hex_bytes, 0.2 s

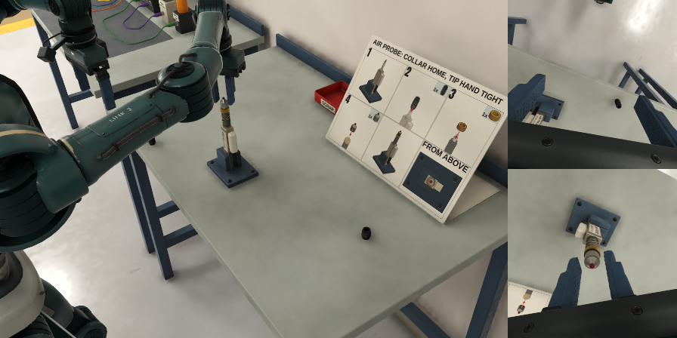R -117 629 1064, 0 100 0, -92 0 39, 29. L -386 560 996, 0 100 0, -66 0 75, 110. Base. Camera 850, -4 62 78, 100 7 0

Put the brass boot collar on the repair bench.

8007FF8138008019E9BBA800800800800800800000800800800
